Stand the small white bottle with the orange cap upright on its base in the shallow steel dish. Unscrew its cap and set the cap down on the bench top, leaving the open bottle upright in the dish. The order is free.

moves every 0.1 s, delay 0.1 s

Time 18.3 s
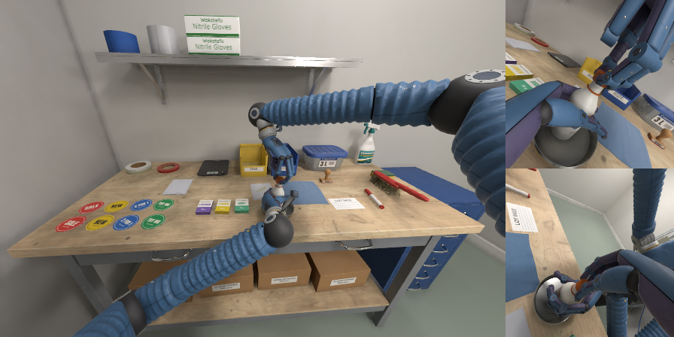C525 R523570388500600500558500419021t515527645i524563643m506563643r491536558e602501334 L533594391565526571574500433027t514483646i523436641m506447642r489436638e413642315

R499483499e493488496
Re494494499
hold
R499499499 L499499499
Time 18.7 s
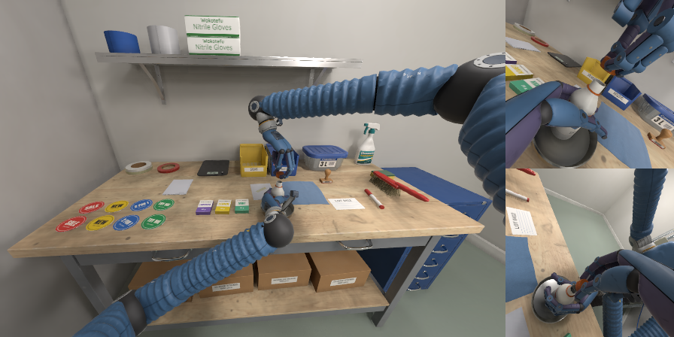C525 R524566388500600500558500419021t515527645i524563643m506563643r491536558e601497332 L533594392565526571574500433027t514483646i523436641m506447642r489436638e413642315

Lt501480500i499508499r500505499
R500498498 Lt501487500i500505499m500503499r500503499
R504498496500502500500 Lt500497500i500501500m500501500r500501500
R510498493500505500500 Lt499502500i500501500m500499500r500499500
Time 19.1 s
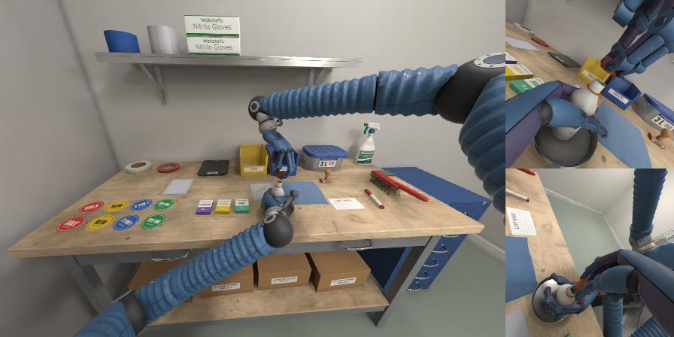C525 R524566388500600500557500418021t515527645i524563643m506563643r491536558e602497332 L533594391565526571574500433028t515483646i523434641m506446642r489436637e413642315

R519499489500509500500 Lt499501500i500501500r500499500
R527501486500513500500e527503490 Lt499500500i500500499m500499500r500499500
R533505484500515500500e532504487 Li500499500m500499500r500499500
R534511483500515500500e534507486 Lt499502500i500496500m500496500r500496500
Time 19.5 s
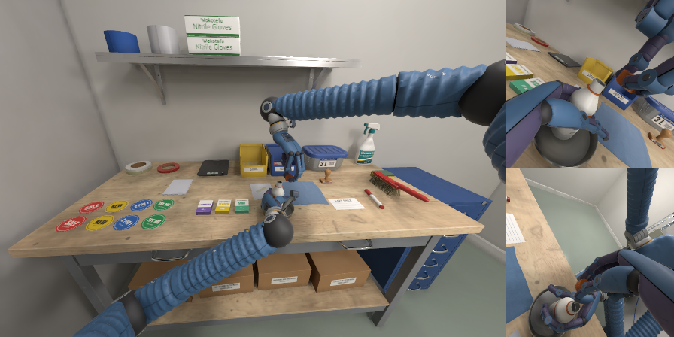C525 R535567383500600501543501410021t515527645i524563643m506563643r491536558e614497326 L533594391565526571574500433033t514487646i523433641m506445642r489434638e413642315

R532522483499514500500e533513489 Lt500509498i500491501m500489499r500492500
R529531485499512500500e530517492 Lt500516497i500486501m500483500r500486500
R525538487500510500500e526520495 Lt501517496i500484501m500480500r500487500
R521543489500509500500e521522498 Lt501513497m500482501r500488500
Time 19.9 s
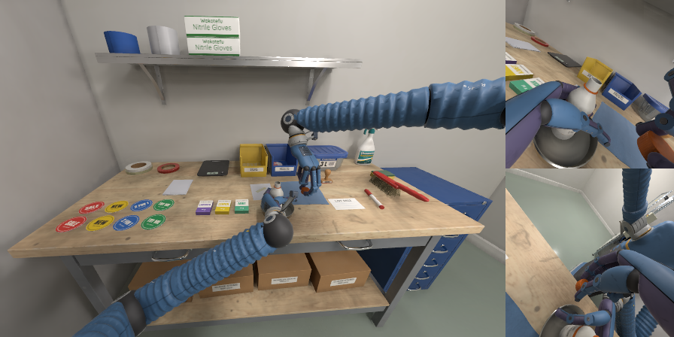C525 R548581376500600500525500403021t515527645i524563643m506563643r491536558e627503321 L533595392565526571574500433063t514501643i523418642m506427642r489420638e412642315

R515544491500506500500e513523503 Lt501510500i500491500m500484500r500490500
R509541494500504500500e508521505 Lt500511499i500492500m500486500r500489500
R503535497e502519508 Lt501504501i500492500m500489500r500490500
R500526498e499515508 Lt500506499m500493500
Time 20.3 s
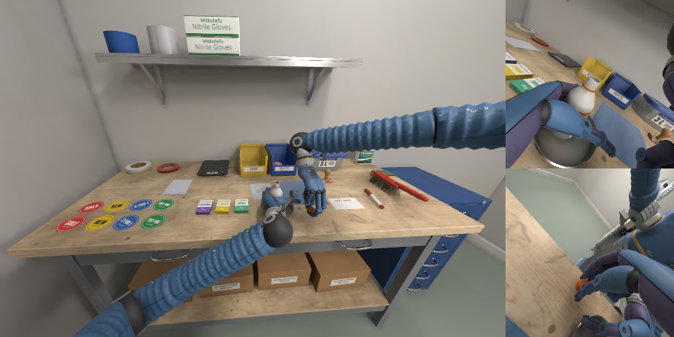C525 R552599374500600500519500402021t515527645i524563643m506563643r491536558e632510322 L533594391565526571574500433091t515514642i523407642m506408642r489407638e412642314

R499516498 Lt500503499i500498500
R499508499
R500503499 Lt500499499
R500501499
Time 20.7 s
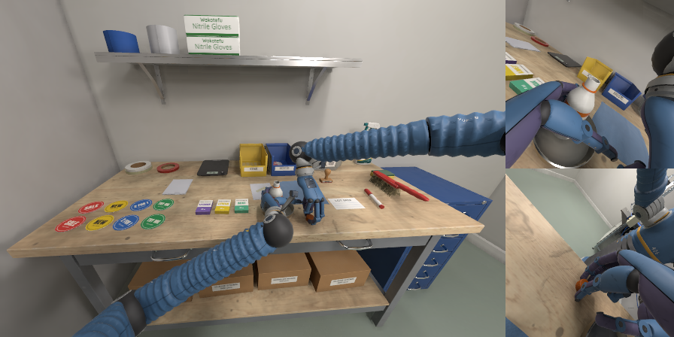C525 R553604374500600500519500402021t515527645i524563643m506563643r491536558e632513323 L533594391565526571574500433095t515515642i523405642m506405642r489404638e412642315

R499500499 Lt500497499
Rt504531497i496480492m500483492
hold
hold
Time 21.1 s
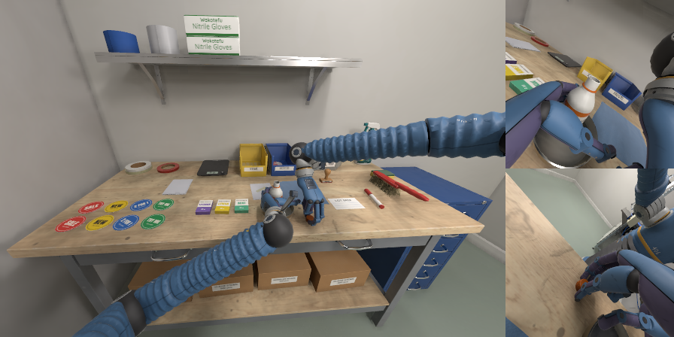C525 R553605374500600500519500402021t515527645i524564643m507563643r491536558e632513323 L533594391565526571574500433092t515512641i523405642m506405642r489404638e412642315

Rt502520498i498487495m499489495 L496497497
Rt500504499i500497499m500497499 L492496494
Rt500499500i500501500m500501500 L486494491e488499497
L481493487e483499496
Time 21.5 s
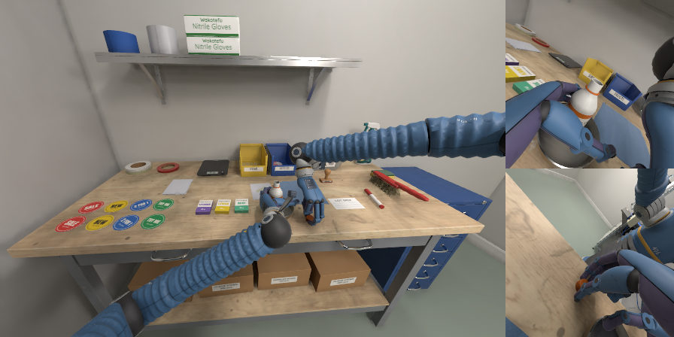C525 R553605374500600500519500402024t515525645i525565643m506564643r491536558e632513323 L530593389565526571574500433092t515512641i523405642m506405642r489404638e410642314

R499497499t500500501i499501500m500501500 L476491483e480500493
R499497499m500501500 L475490479e480502491
R499495499t500497500i500503500m500504500 L473487475e478501491
R500492499t500490499i500506499m500507499r500498504 L472486470e477501491
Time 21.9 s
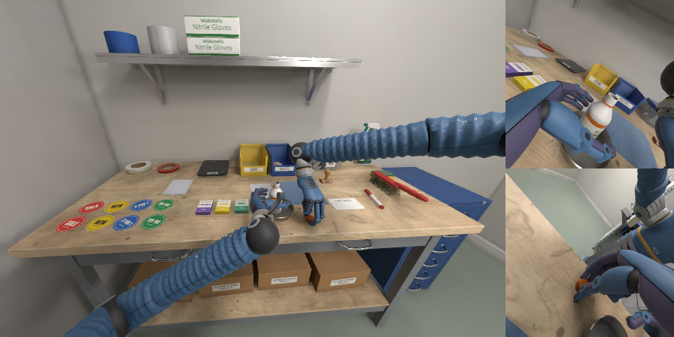C525 R553604374500600500519500402028t515524646i524567643m506566643r491536558e632513323 L519590381565526571574500433092t515512641i523405642m506405642r489404638e401642311

R500484499t500486498i500509499m500509499r500498506 L470483467e477499491
R499475499t500486498i500509499m500509499r500498507 L469479465e478497492
R499464499t500488499i500509500m500509500r500499507e497487496 L469477466e480496494
R499456499t500493499i500505500m500505500r500498506e497484494 L471478468e482495495
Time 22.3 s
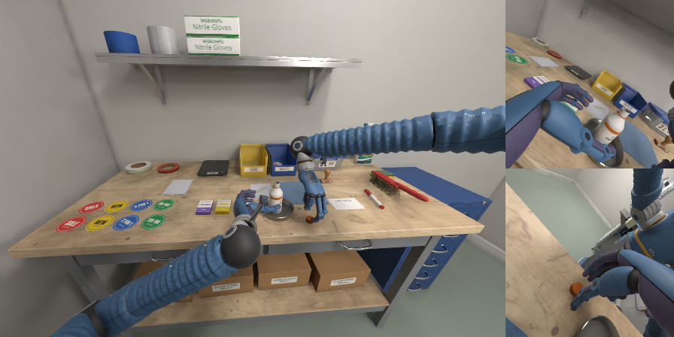C525 R553595374500600500519500402055t515508644i524578642m506578642r491533566e633509321 L506582367565526571574500433092t515512641i523405642m506405642r489404638e391641308

R499453499i500501500m500501500e497484494 L479482476e487496497
R499455499r500499502e497485495 L486487484e491496498
R499466499e496490497 L493494492
R499478499r500500501e496495500
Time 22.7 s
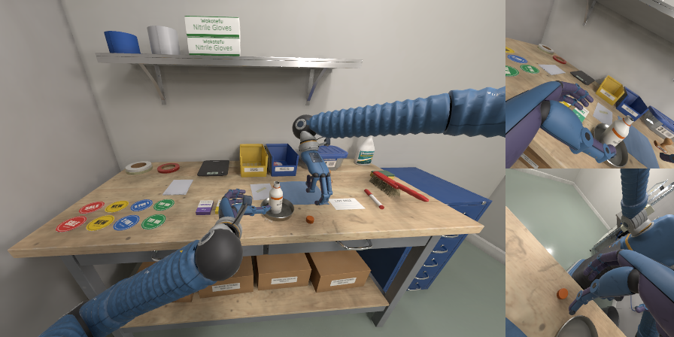C525 R553577374500600500519500402059t515504643i524579642m506579642r491532570e633502317 L500577360565526571574500433092t515512641i523405642m506405642r489404638e388640307

R499489499
R499495499
hold
hold
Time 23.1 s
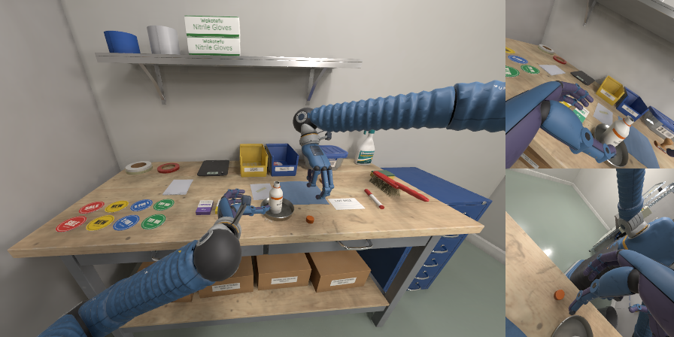C525 R553575374500600500519500402059t515504643i524579642m506579642r491532570e633501317 L500577360565526571574500433092t515512641i523405642m506405642r489404638e388640307

hold
hold
hold
hold
